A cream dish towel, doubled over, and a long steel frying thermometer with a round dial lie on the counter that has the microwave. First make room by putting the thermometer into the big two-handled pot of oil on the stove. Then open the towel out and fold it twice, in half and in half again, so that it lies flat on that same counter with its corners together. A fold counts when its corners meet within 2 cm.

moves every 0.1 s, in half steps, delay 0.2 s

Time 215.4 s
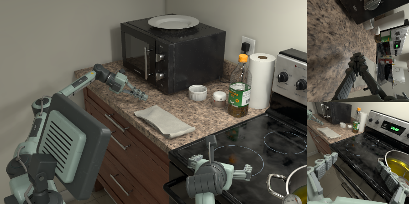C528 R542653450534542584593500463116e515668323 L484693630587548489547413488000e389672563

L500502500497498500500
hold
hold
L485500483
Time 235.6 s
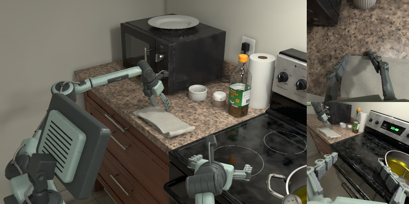C528 R542653450534542584593500463116e515668323 L503699619526589536578503437068e412652558

hold
hold
L496496502500502503500
L490484503500504503500
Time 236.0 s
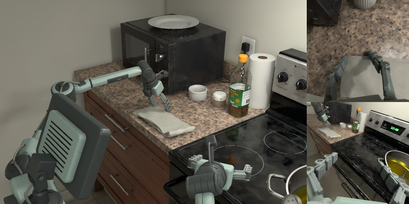C528 R542653450534542585593500463116e515668323 L503699618526589536578503437068e411653558

L484472505500514500500
L472466506498522499500
L465468509497526498500
L465470509497528498500
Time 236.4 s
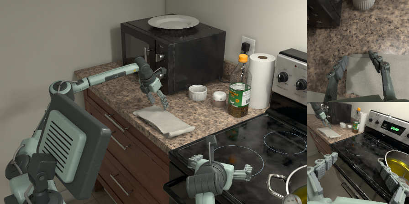C528 R542653450534542584593500463116e515668323 L500695619528590534573503432068e409652558

L468476508498526499500
L474480508498522499500
L484488505498512499500
L497496500
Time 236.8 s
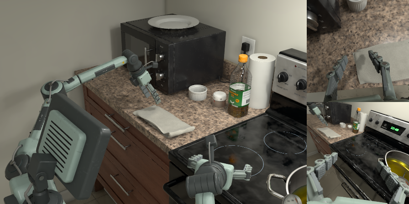C528 R542653450534542585593500463116e515668323 L492688621536590526558501418068e402653559

hold
hold
L505500491499492502500
L512498479496484502500
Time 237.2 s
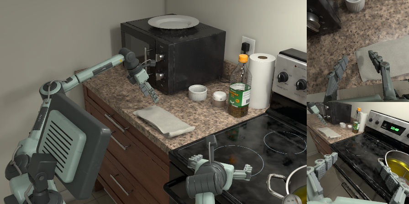C528 R542653450534542584593500463116e515668323 L491687621537590524555500416068e401653559

L517496468492478501500
L518496464490472503500
L520496462490470503500
L522496459489468501500
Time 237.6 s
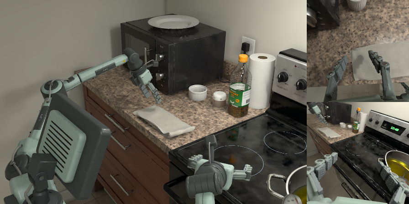C528 R542653450534542584593500463116e515668323 L494687617534591525564497423068e402651559

L523496457489468501500
L523496457490468503500
L523496457490468503500e531478486
L523496457489468501500
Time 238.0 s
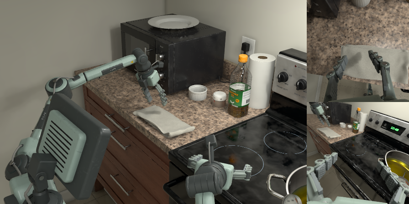C528 R542653450534542584593500463116e515668323 L498686608526593525581493441068e408648557

L522496459489468501500
L522498459488468503500
L523498457488468503500
L523496457489468501500
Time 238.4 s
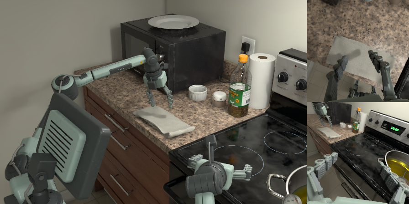C528 R542653450534542584593500463116e515668323 L503685599518596523593491464068e415644554

L522498459490468503500
L522502462490468503500
L523506464489470501500
L521508466489468501500
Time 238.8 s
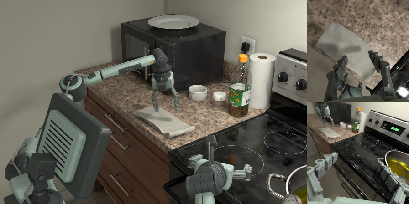C528 R542653450534542584593500463116e515668323 L508684589511598519599491490068e423642550

L521508466490468503500
L523508464490468503500
L523508464489468501500
L521508466489468501500
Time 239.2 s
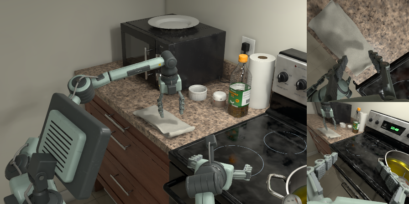C528 R542653450534542584593500463116e515668323 L514686580505599512598493519068e431642547

L521508466489470501500
L521508466490470503500
L520512468492474501500
L519518469494480501500
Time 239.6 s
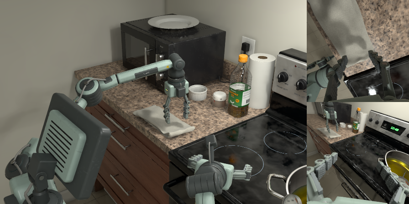C528 R542653450534542584593500463116e515668323 L519688572501600504590497543068e438643543

L517522475496488502500
L512522481497494500500
L506518489
L502514497
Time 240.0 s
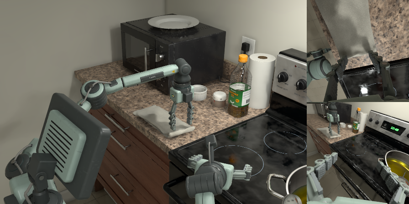C528 R542653450534542584593500463116e515668323 L523692566500600500584500555068e443645541

L502512497500504500500
L502512497
L502510497500504500500
L504508495500506500500
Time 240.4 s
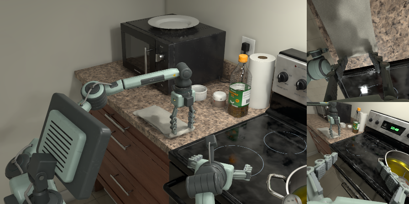C528 R542653450534542584593500463116e515668323 L524695565500600500584500554068e443646542

L505508494500508500500
L505508494500508500500
L504508495500506500500
L504510495500506500500e500498497
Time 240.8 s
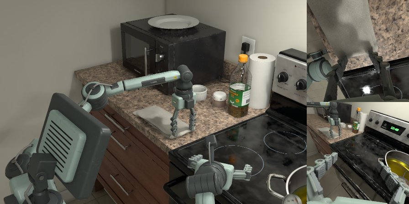C528 R542653450534542584593500463116e515668323 L525697564500600500587500550068e443647542

L504512495
L502510497
L500506500
hold
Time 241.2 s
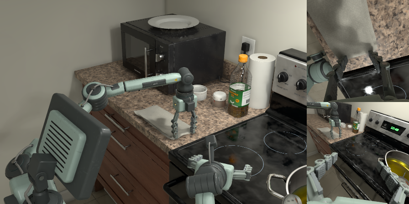C528 R542653450534542584593500463116e515668323 L525699563500600500588500547068e443647542

hold
L499490502
L495472506
L486458522501498498500
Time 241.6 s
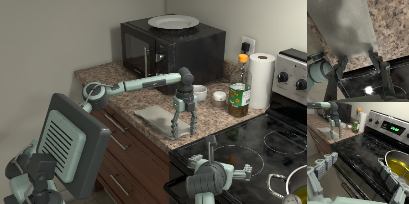C528 R542653450534542584593500463116e515668323 L525699563499600500588500547068e444647542

L476454537
L465454554500496500500
L460456565500494500500
L453462573501494496500
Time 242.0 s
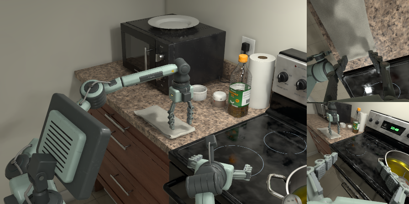C528 R542653450534542584593500463116e515668323 L521690569500600500588500548068e442645541

L451472576503496492500
L450484580507496491500
L450492583510496487500
L450496583510496487500
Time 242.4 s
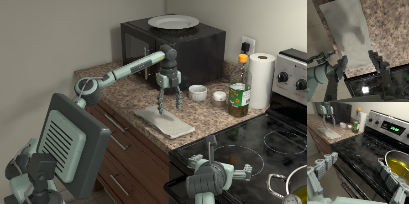C528 R542653450534542585593500463116e515668323 L512683583503600501586497551068e437643544

L453496580508496486500
L458496574508496486500
L462496565509498489500
L471498551506498492500
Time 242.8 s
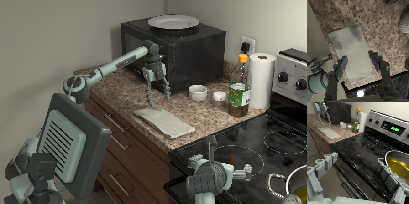C528 R542653450534542585593500463116e515668323 L500681604515599509583483553068e425644550

L478498538505498494500
L488498521
hold
hold
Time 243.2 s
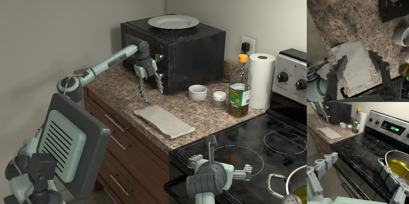C528 R542653450534542585593500463116e515668323 L494681613520597513581476553068e419646553

hold
R496506522499500502460 L500502500503508500461
R493512548498500503460 L502504501506516499500
R490516568496502502460 L502504504507522501500
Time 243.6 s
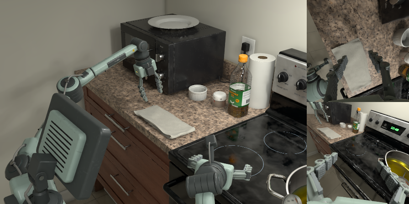C528 R542653450534542584593500463116e515668323 L494681614520597513582476552068e419646553

R489518580496502502460 L503504502510526500500
R487520589496500502460 L503504502510528500500e483498502
R485524595494500501460e541456580 L502506504510532500500
R485526597494500501460e537456590 L505506504511534499500
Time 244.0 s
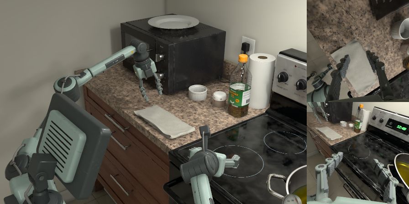C528 R540657466533545583593501463086e523662334 L494682614523596516590473535048e416646554

R484522599496500502460e534464593 L503504502511532499500
R485522597496500502460e529470599 L503504502512532501500
R485524597496500502460e523474597 L505504504512532501500
R485524597496500502461e517478599 L502506504510532500500
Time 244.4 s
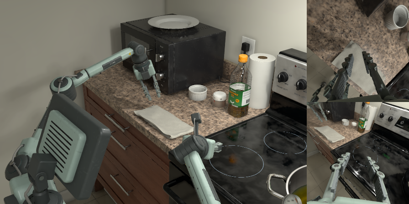C528 R536662488532549581593500463046e532652354 L495683615528594518595471509029e412647555

R485524597496500502500e510482601 L503506502511532499500
R488524597496500502500e504486602 L506506505511532499500
R491526597494500501500e498490603 L508508506510532500500
R492528598494500501500e494496602 L508510506510532500500
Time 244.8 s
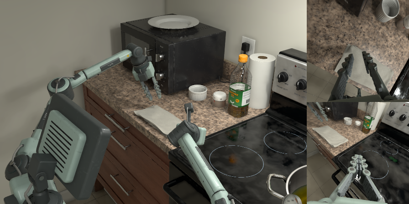C528 R533668510531553579593500463000e535647377 L496684616532593518594471482029e409648556

R495528598495500504500e488500600 L508510506510532500500
R495526598495500504500 L509508507511532499500
R493526596494500501500 L511510509513532500500
R492526598494500501500 L509510507512532501500
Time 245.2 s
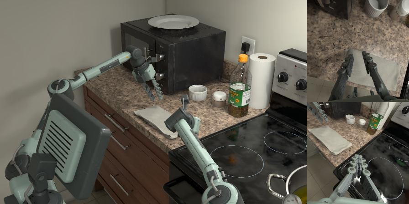C528 R532674532530558576593501463000e534645401 L498686617537591517586473457029e409650557

R495528598493500502500 L509508507510532500500
R495528598493500502500 L509510507511532499500
R493528596496500502500 L511510509511530499500
R496528593496500502500 L509512507510528500500
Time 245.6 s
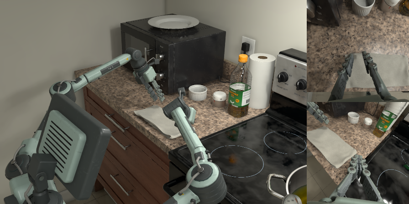C528 R530680554529563572593500463000e527648424 L500688619541590515572478434029e410653558

R499532586496500502500 L511514506509526502500
R501538570 L508516506506518499500
R508540552500500500500 L506520505503510500500
R511534534 L506518505
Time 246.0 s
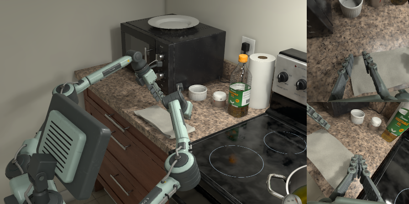C528 R529687574527567569593500463000e515656445 L502691621544589513557484419029e413655558

R510526520 L506512502
R505514509 L502506501
hold
hold
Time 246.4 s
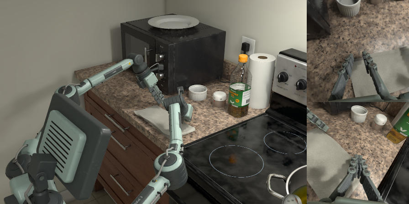C528 R530694581527567569593500463000e507662454 L503694622544589512554484418029e414657559

hold
hold
R502506501 L498506499
R503514502 L496512499
R500518503 L496516499
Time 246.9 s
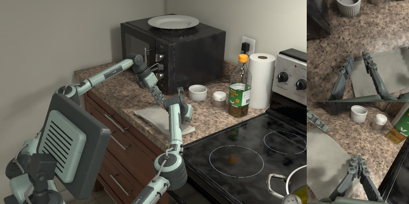C528 R530695581527567569593500463000e507663454 L503694622544589512554484418029e414657559

R500518500 L497516500
R500516500 L500512500
R502512501 L500510500
hold
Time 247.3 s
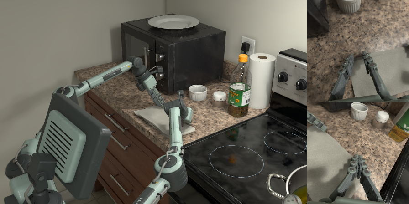C528 R531698582527567569593500463000e507664454 L503697622544589512555484418029e412659559

hold
R503508500
R505506496
R508506493
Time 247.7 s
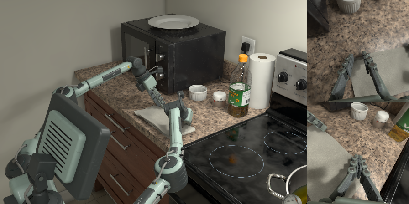C528 R531698581527566570593500463000e507665454 L503697622545588513554484418029e411659559

R509506492
R509506492
R507506491
R509506492
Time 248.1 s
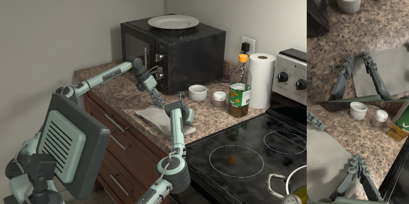C528 R532698580527566570593500463000e509664453 L503698622545588513554485418029e411659560

R508506493
hold
hold
hold
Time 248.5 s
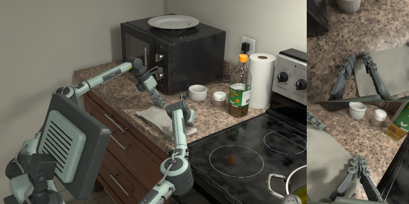C528 R533698579527566570593501463000e511664451 L503698622545589513554484418028e412659560

L498494499502500501500
L496482499503500502500
L484472501508500506500
L474472500514500508500
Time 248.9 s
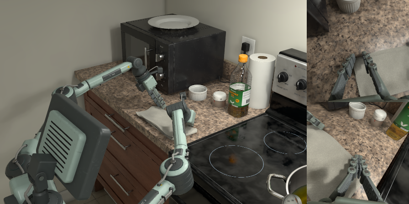C528 R533698579527566570593501463000e511664451 L502698621544589513554485417028e411659559

L470476499515500509500
L473480499513500510500
L486488499508500506500
hold
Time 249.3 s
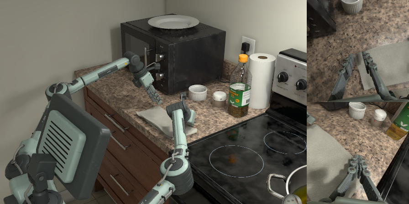C528 R533698579527566570593501463000e511664451 L497691621539589522555497417029e406655559

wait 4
L502502501
hold
hold
hold
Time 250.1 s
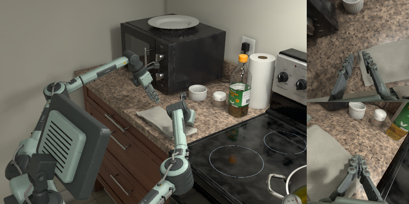C528 R533698579527566570593500463000e511664451 L496690621537590524555500417029e404654559

L511508493
L521514489e510494497
L527518485
L527518485
L520524488
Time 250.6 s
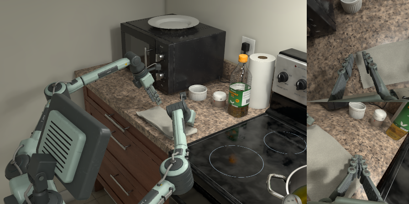C528 R533698579527566570593500463000e511664451 L497691620537590524555500416029e406654559

L513524493
L508520496
L503516500
L499510502
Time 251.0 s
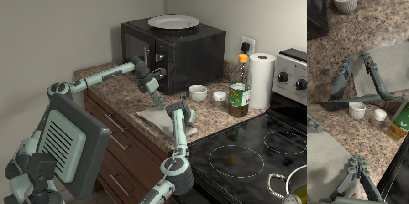C528 R533698579527566570593501463000e511664451 L502696617537590524555500417029e407655559

hold
L498506506
L495506509
L494506511
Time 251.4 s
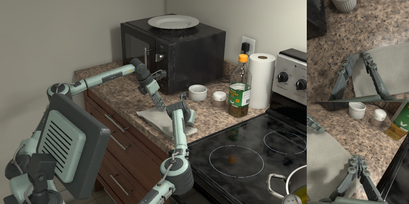C528 R533698579527566570593500463000e511664451 L503698617537589525555500416029e407655559

L493506512
L494506511
L495506506
L496506505
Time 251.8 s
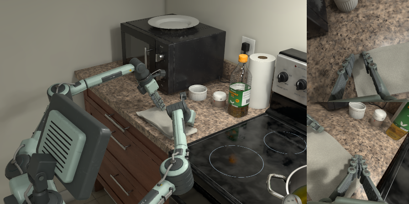C528 R533698579527566570593501463000e511664451 L502698618537590524555500416029e407655559

hold
hold
R501490496 L496496505
R499476489 L495484504
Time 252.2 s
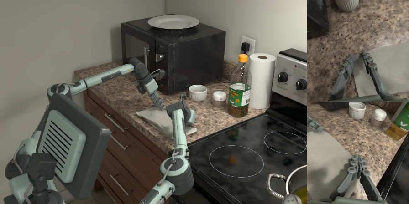C528 R533698579527566570593501463000e511664451 L501698619538589524555500416029e407656559

R499462472502500497500 L494478501
R500456454505500496500 L491478498
R502454436507500498500 L488482499
R501452424507500498500 L484486501
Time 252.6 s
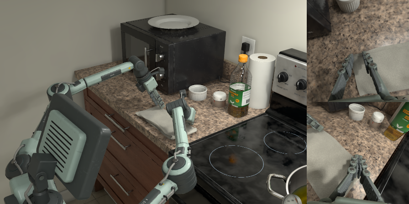C528 R533694575528566570593500463000e514660447 L500695619537590524555500417029e407655559

R501448417507500498500e545456413 L484488501
R500448416507500498500 L486488499
R502452413507500498500 L486488499
R502458410507500498500 L487490500
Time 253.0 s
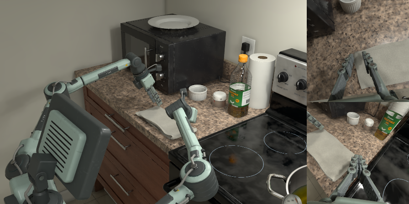C528 R533683559530560574593500463000e525651430 L497692619537590524555500417029e404654559

R499466408507500498500 L492494501
R497472406506500499500 L494496501
R498474405503500500500e515488405 L496496499
R499474403503500500500e509490403 L494496498
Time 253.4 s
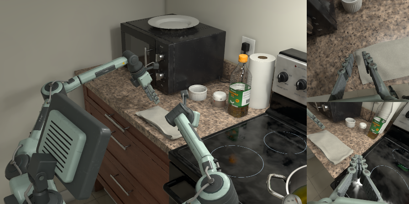C528 R533673539532555578593500462000e533646409 L495689619537590524555500416029e402653559

R498474405504500498500e506498401 L494496498
R498474405504500498500e502502403 L494496501
R498474405504500498500e497506404 L494496501
R498474405504498498500e491510401 L494496501
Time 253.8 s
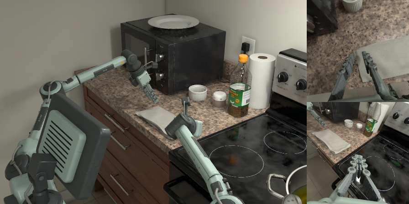C528 R532667518532551580593500462000e535645387 L493689619537590524555500417029e401653559

R498474405504498498500 L496496499
R498472405504500498500 L496494499
R497474404504500498500 L493496499
R499474408503500500500 L494496501
